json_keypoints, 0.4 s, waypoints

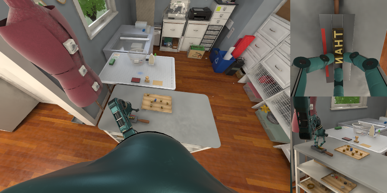R 410 206 786, -12 3 -99, -82 56 12, 23, tips 0 -18 152, 15 9 155, -21 12 153. Base. Camera 102 11 1540, 57 8 -82, 14 -99 0
{"arm": {"points": [424.3, 202.5, 904.9, 427.3, 194.1, 783.3, 391.8, 218.2, 788.5], "thumb": [0.0, -17.6, 151.5], "index": [15.3, 8.8, 155.0], "middle": [-21.2, 12.2, 152.7]}, "base": [0.0, 0.0, 0.000]}

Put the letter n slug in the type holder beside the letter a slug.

{"arm": {"points": [424.5, 201.5, 904.9, 427.7, 192.7, 783.3, 391.6, 217.3, 788.5], "thumb": [0.0, -22.6, 153.1], "index": [18.3, 10.9, 155.0], "middle": [-18.1, 10.2, 153.7]}}
